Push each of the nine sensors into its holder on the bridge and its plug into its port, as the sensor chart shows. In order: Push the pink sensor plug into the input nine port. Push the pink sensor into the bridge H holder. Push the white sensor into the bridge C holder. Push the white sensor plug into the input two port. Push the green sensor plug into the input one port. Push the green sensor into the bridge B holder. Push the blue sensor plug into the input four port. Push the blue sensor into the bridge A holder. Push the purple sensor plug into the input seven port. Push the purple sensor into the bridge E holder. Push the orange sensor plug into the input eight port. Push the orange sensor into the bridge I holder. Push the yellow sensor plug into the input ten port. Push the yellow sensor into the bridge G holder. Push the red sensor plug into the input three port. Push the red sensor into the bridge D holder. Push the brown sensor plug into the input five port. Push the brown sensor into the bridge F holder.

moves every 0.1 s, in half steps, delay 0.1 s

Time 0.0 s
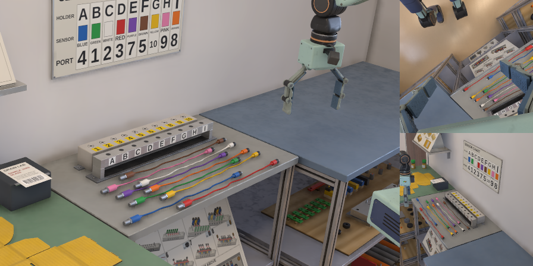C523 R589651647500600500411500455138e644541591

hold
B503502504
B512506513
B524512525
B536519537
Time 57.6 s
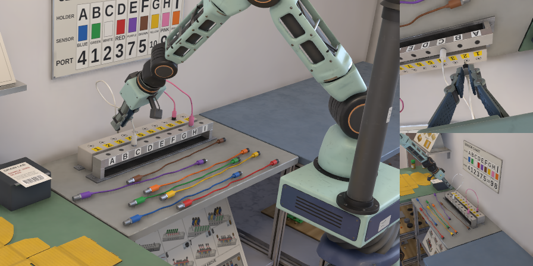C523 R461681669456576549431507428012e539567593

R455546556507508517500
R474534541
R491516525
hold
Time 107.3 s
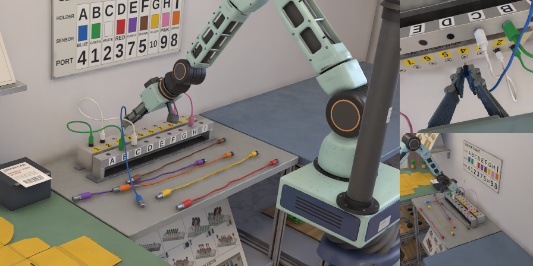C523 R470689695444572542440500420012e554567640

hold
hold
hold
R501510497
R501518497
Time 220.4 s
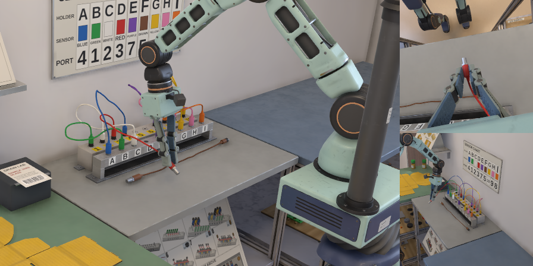C523 R501690646518598491441503419014e547563621

R487460557529504537500
R487468559529504537500
R484472563530504538500
R482480564531504540500
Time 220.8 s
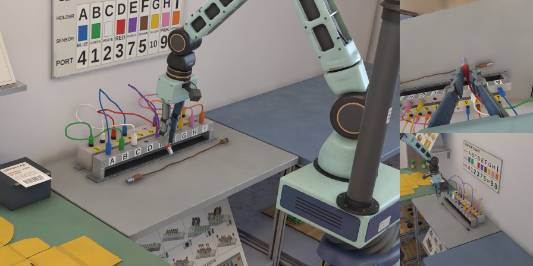C523 R498681660485598515438503422014e563551614

R479488566531504540500
R474498566530504538500
R472508565530504538500
R469520560527504533500
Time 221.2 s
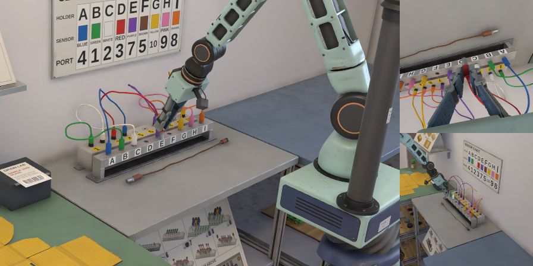C523 R494679673461586534435501424014e564550614

R468528554520502525500
R472528540512502514500
R479522525
R490512510
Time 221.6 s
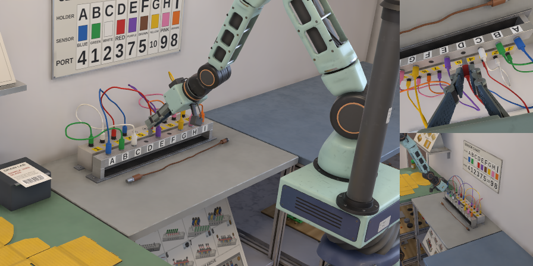C523 R488683684447571547434500425014e554557618

hold
R500502500
R500502500
R500504500
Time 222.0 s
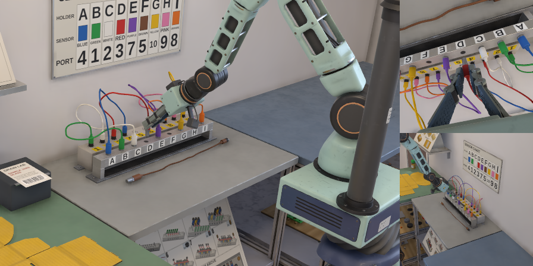C523 R486685685447571547433500425014e552559619

R500512500500498500500
R499518498
R499520498
R499516498
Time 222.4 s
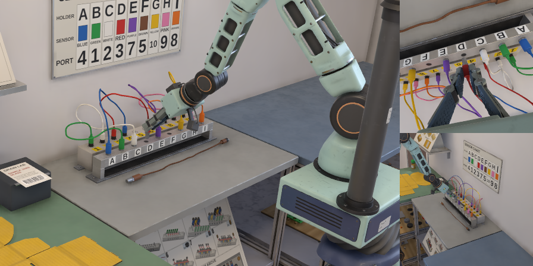C523 R486687685447571547434500425014e551560621

R500512500
R500510500
R500512500
R500516500
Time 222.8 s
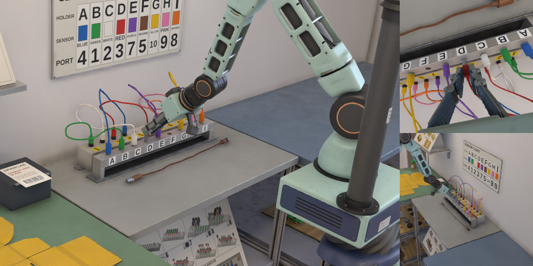C523 R486690685446570547434500425014e548563622

R502518499
R502522499
R503520496
R503524496498500496500
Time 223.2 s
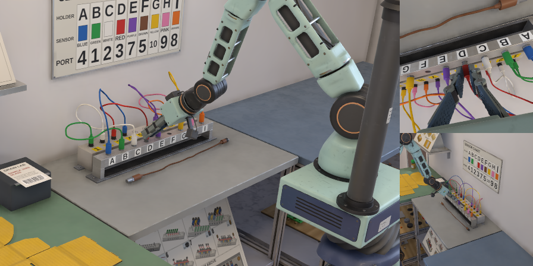C523 R486692685446569547434500425014e547564622

R504528498
R502530499
R504526498
R504524498
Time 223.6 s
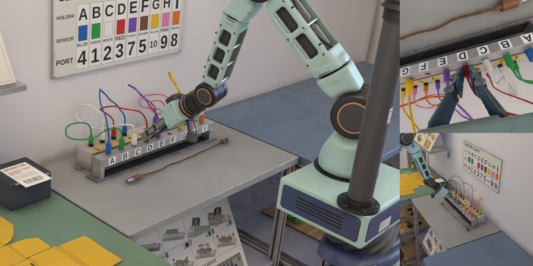C523 R486694685445569548434500425014e545566623

R502516499
R502508499
R502502499
R502498499
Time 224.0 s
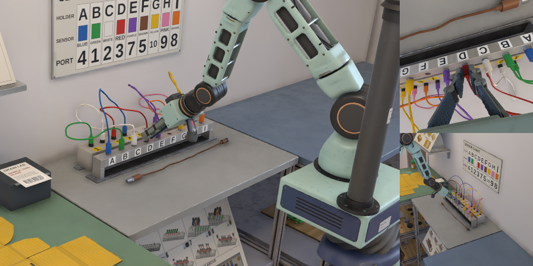C523 R486694685446570547434500425014e546565623

R502496499
hold
hold
R500500500
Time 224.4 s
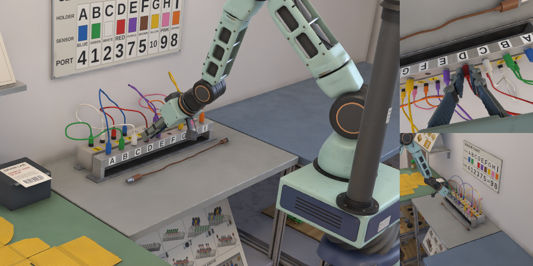C523 R486694685447571547434500425014e547564623

hold
hold
hold
R502500499500500500511
hold
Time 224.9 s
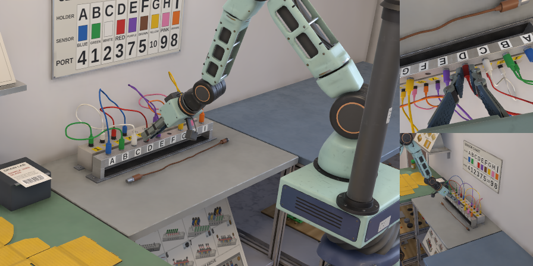C523 R486694685447571547434500425014e547564623

hold
hold
R502496499
R508488493
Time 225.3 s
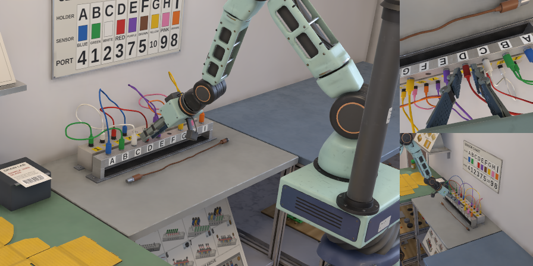C523 R486694685447571547434500425025e547564623

R517476484
R526466477
R530460472
R528462476
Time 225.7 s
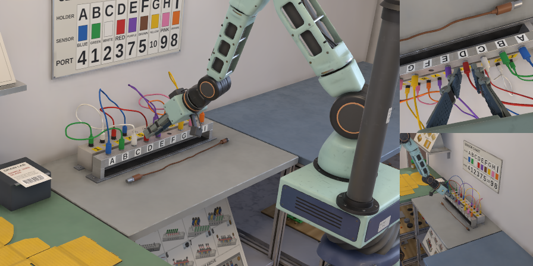C523 R489689682447571547434500425025e551560620

R520472482
R510488493
R504498498
R500500500
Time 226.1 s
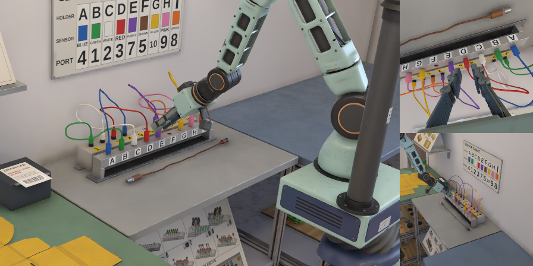C523 R494683678447571547434500425025e558554616

hold
hold
R515494506502490487505
R530486513504480473500
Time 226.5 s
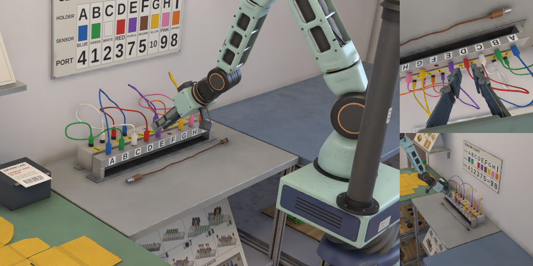C523 R494683678447571546435501424025e558554616

R541488526504474466500
R547496536504470461500
R547500545505470459500
R545502546506470460500
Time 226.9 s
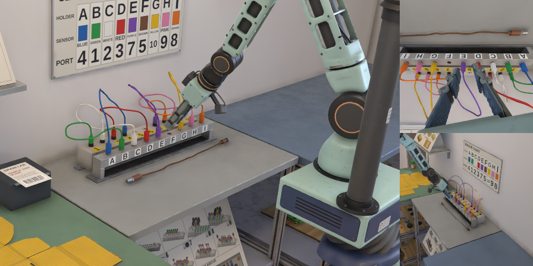C523 R505681686461584538458521412030e568550622

R544504547506470460500
R544506547506472460500
R541508546506472460500
R541510546505470459500
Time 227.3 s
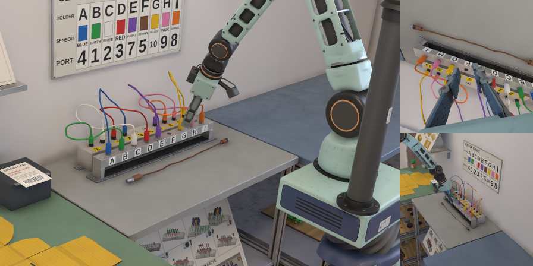C523 R514682696480591535487533407030e571552631

R539512547506470460500
R538512545506470460500
R538514545506472460500
R536516546506472460500
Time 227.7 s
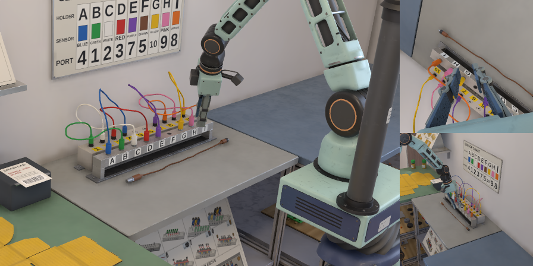C523 R523685706500593536519536409030e568557637

R535518545506470460500
R535518545506470460500
R535520545506470460500
R534524543506470460500
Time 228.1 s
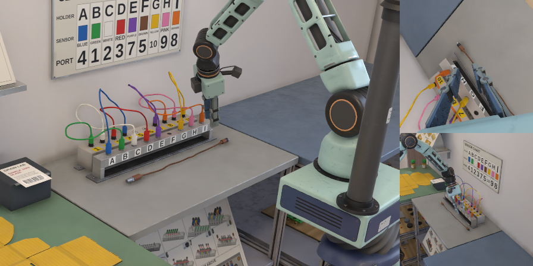C523 R530688715516590541546530416030e563562641

R532528542508470459500
R531530540509470461500
R528536535506470460500
R523540531507472462500
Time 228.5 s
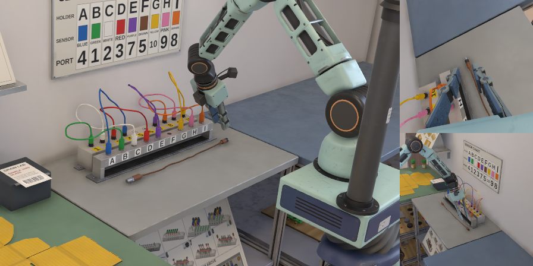C523 R537694724531581550571515431030e555570645

R513536520507476467500
R505526509505480475500
R501514502501488486500
hold
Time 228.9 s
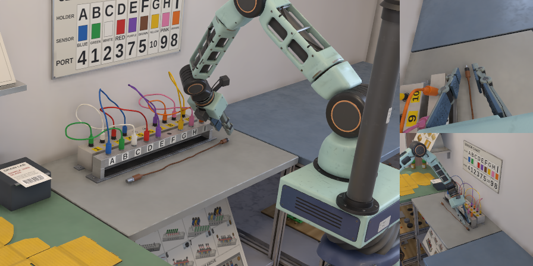C523 R540702727540571558583499445030e545581646

hold
hold
R502516504505504504491
R503530510507510508500
R504534512507510510500
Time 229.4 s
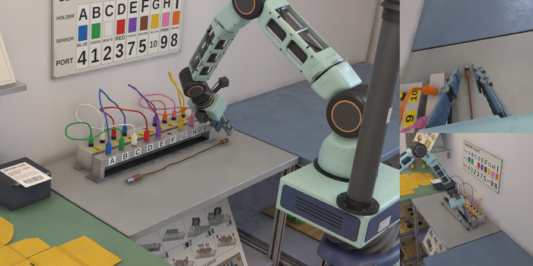C523 R540704728539570559582502443028e543584646

R503528510507508508500
R501524502503506505500
R498520501
R500514500
